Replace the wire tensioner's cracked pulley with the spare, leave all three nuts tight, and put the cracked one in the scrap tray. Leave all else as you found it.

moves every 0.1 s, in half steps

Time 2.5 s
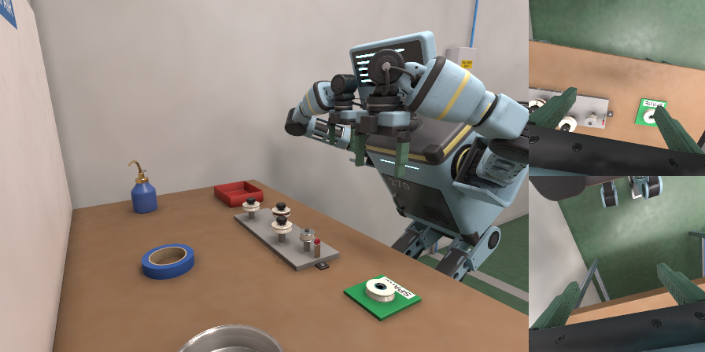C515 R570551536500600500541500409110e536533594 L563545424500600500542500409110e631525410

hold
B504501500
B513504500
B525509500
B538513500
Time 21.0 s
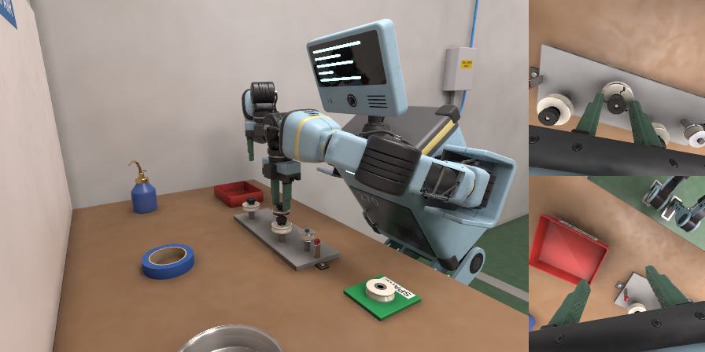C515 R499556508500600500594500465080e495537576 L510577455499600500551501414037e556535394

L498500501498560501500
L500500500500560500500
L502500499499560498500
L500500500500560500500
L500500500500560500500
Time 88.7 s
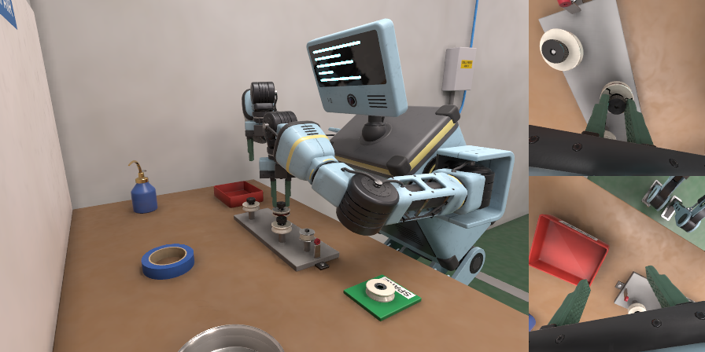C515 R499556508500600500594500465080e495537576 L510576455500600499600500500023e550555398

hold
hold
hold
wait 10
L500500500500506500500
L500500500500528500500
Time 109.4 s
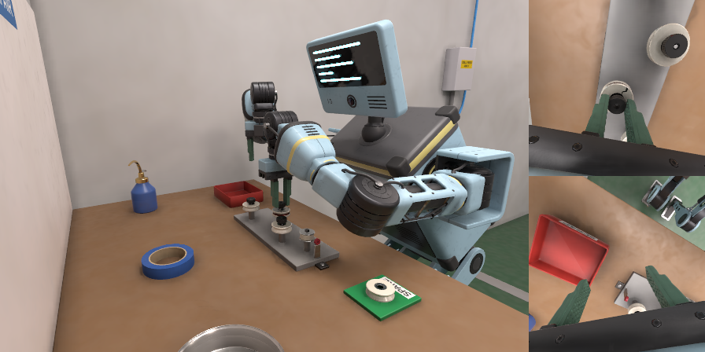C515 R499556508500600500594500465080e495537576 L510576455499600500414499449023e550556398

L500500500500422500500
L500500500500422500500
L500500500501422502500
L500500500501422502500
L500500500500422500500
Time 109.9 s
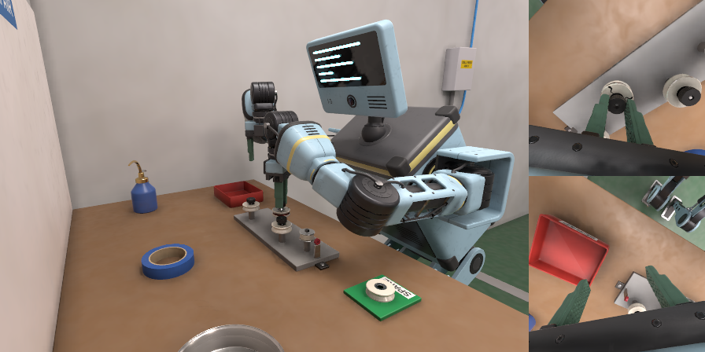C515 R499556508500600500594500465080e495537576 L510576455499600500464499407023e550555398

L500500500500420500500
L500500500500422500500
L500500500500422500500
L500500500500422500500
L500500500500422500500
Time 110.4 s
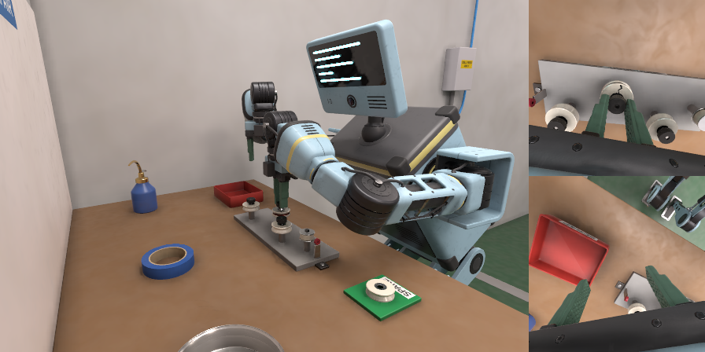C515 R499556508500600500594500465080e495537576 L510576455500600499545499411023e550555398

L500500500500422500500
L500500500500424500500
L500500500501422502500
L500500500501420502500
L500500500500422500500
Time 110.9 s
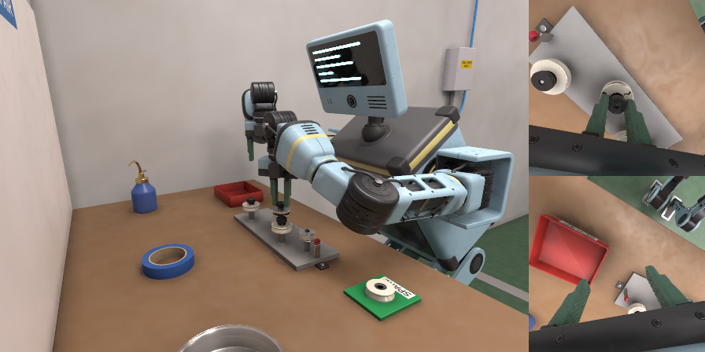C515 R499556508500600500594500465080e495537576 L510576455500600499591500458023e550555398

L500500500500422500500
L500500500500436500500
L500500500500468500500
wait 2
L500500500500500500500
hold
L500498500
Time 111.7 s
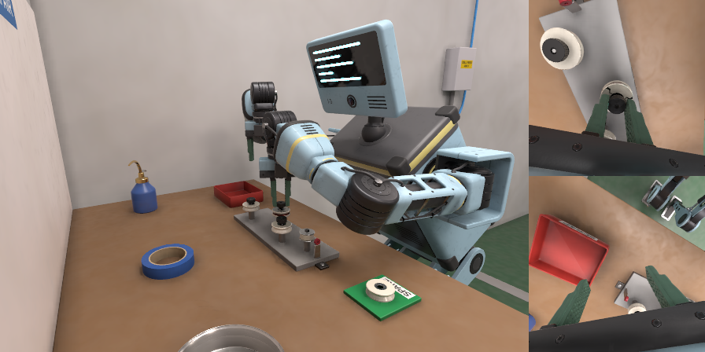C515 R499556508500600500594500465080e495537576 L510576455500600499600500501023e550555398

Le502488496
L500500500e500500500
hold
hold
hold
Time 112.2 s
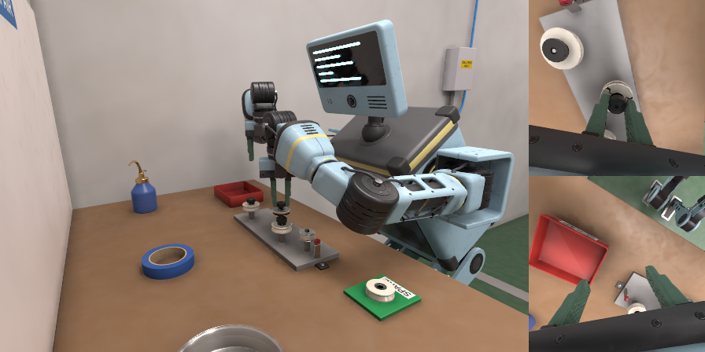C515 R499556508500600500594500465080e495537576 L510576455500600499600500501023e550555398

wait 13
L500500500500500500515
L500500500500500500514
hold
hold
hold
hold
hold
hold
hold
hold
hold
hold
hold
hold
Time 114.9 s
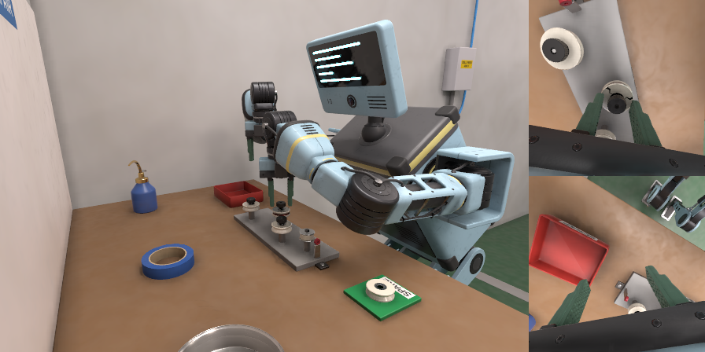C515 R499556508500600500594500465080e495537576 L510576455500600499600500501037e550555398

L500500500500508500500
L500500500500530500500
L500500500500552500500
L500500500500560500500
L500500500500560500500
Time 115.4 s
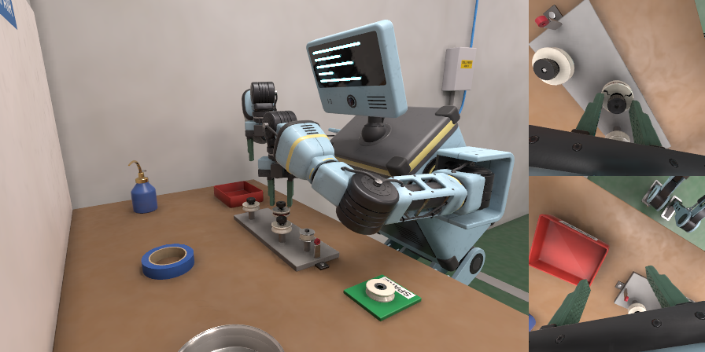C515 R499556508500600500594500465080e495537576 L510576455500600499595500468037e550555398

L500500500500560500500
L499500498500560500500
L499500498500560500500
L500500500500560500500
L500500500500560500500
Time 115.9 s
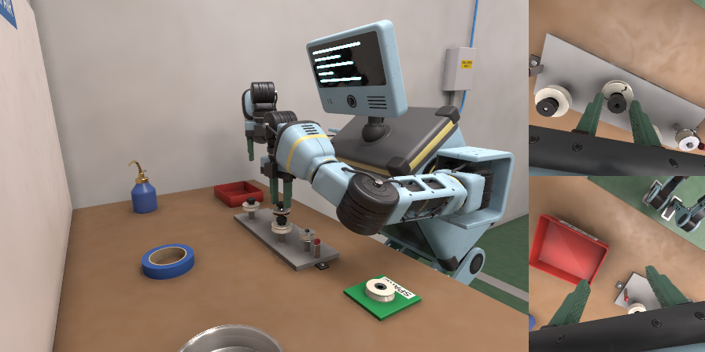C515 R499556508500600500594500465080e495537576 L510576455499600499566500425037e550555398

L500500500500560500500
L500500500500560500500
L500500500500560500500
L500500500498560501500
L500500500498560501500
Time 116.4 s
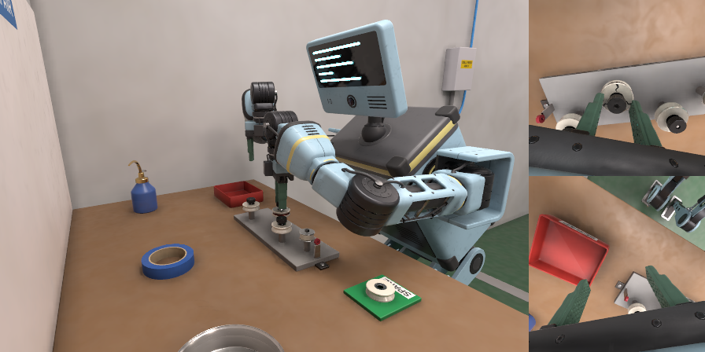C515 R499556508500600500594500465080e495537576 L510576455499600499514500401037e550555398

L500500500499560498500
L500500500499560498500
L500500500500560500500
L500500500500560500500
L500500500500562500500
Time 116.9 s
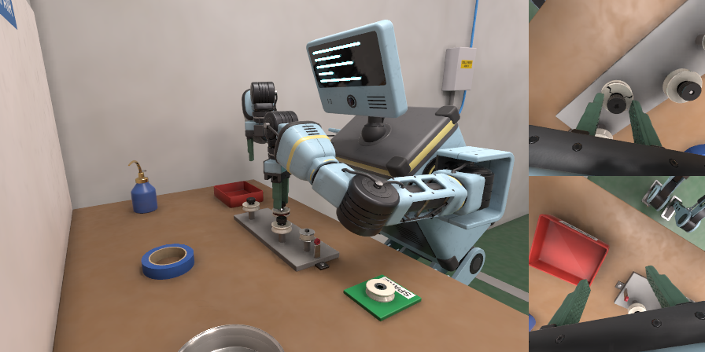C515 R499556508500600500594500465080e495537576 L510576455499600500452499412037e550555398

L500500500500560500500
L500500500500560500500
L500500500500560500500
L500500500500560500500
L501500502500560500500
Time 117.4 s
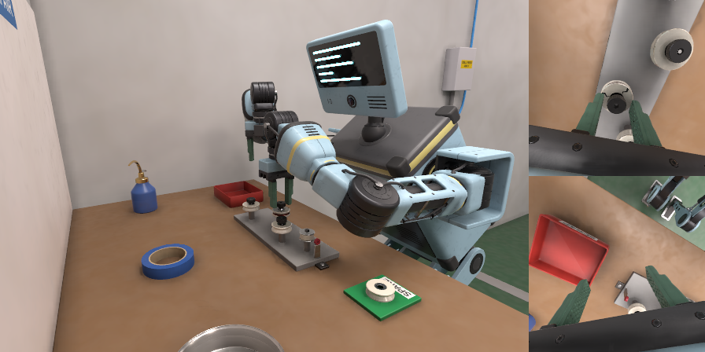C515 R499556508500600500594500465080e495537576 L510576455499600501412499453037e550556398

L501500502500560500500
L500500500500562500500
L500500500498554501500
L500500500498530501500
L500500500500508500500
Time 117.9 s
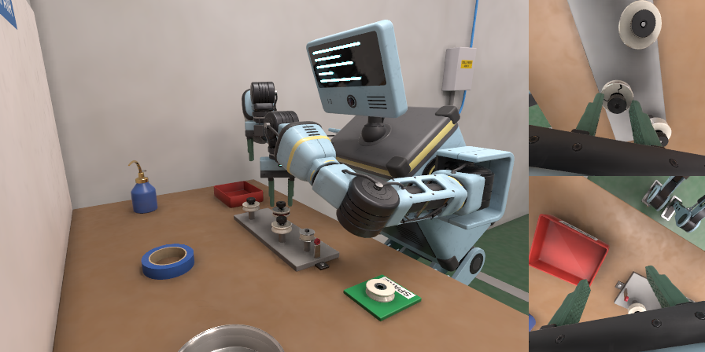C515 R499556508500600500594500465080e495537576 L510576455498600501400499499037e550556398

hold
hold
hold
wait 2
L498500501500500500496
hold
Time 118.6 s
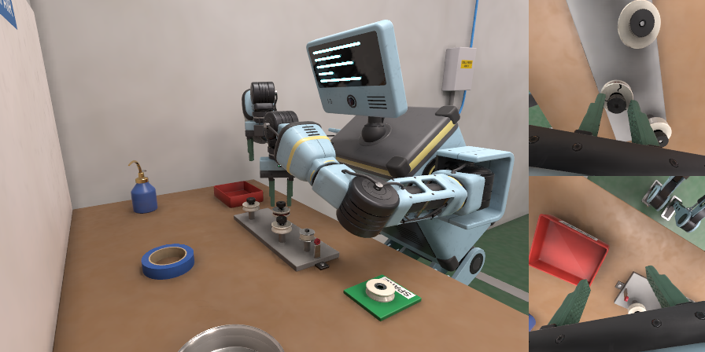C515 R499556508500600500594500465080e495537576 L510576455499600501400499499033e550556398

L500500500500500500496
hold
L500500500500500500496
hold
L500500500500500500496
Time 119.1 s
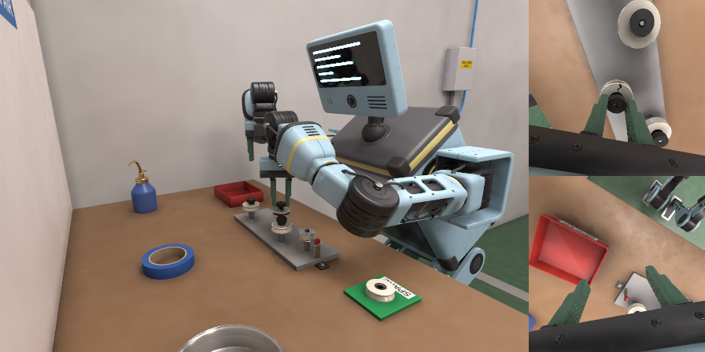C515 R500556508500600500594500465080e495537576 L510576455499600501400499500024e550556398

hold
L500500500500500500496
hold
L500500500500500500496
L500500500500500500505
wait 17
L500500500500490500500
L500500500500460500500
L500500500500434500500
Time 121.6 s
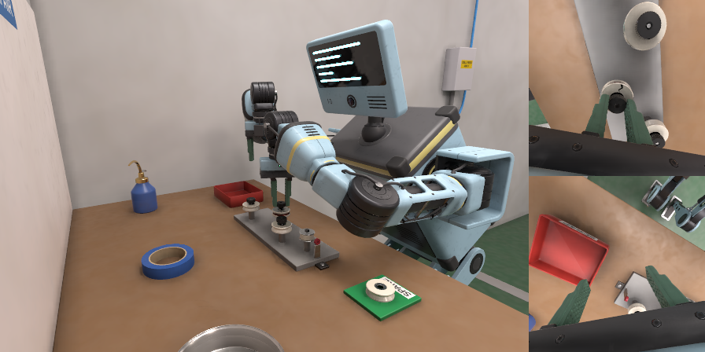C515 R499556508500600500594500465080e495537576 L510576455499600501401499486023e550556398

L500500500500424500500
L500500500500422500500
L500500500500422500500
L500500500500422500500
L500500500500422500500
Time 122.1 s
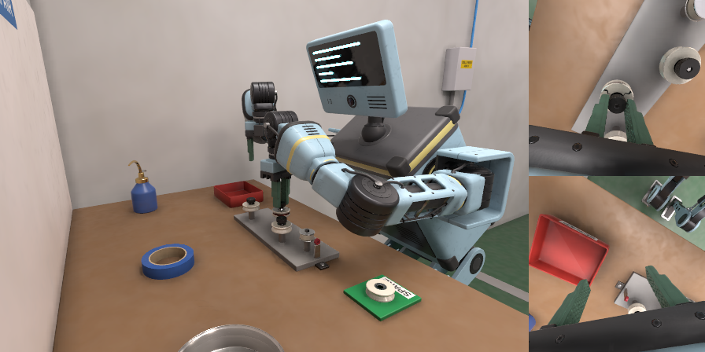C515 R499556508500600500594500465080e495537576 L510576455499600500437499423023e550555398

L500500500500422500500
L500500500500422500500
L500500500500422500500
L500500500501422502500
L500500500501422502500
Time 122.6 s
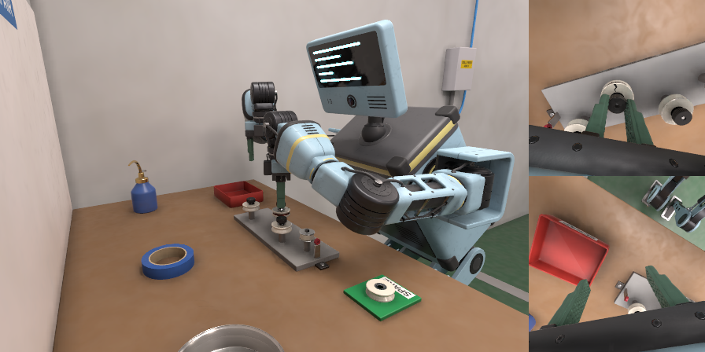C515 R499556508500600500594500465080e495537576 L510576455499600499506499400023e550555398

L500500500500422500500
L500500500500422500500
L500500500500422500500
L500500500502422499500
L500500500502422499500
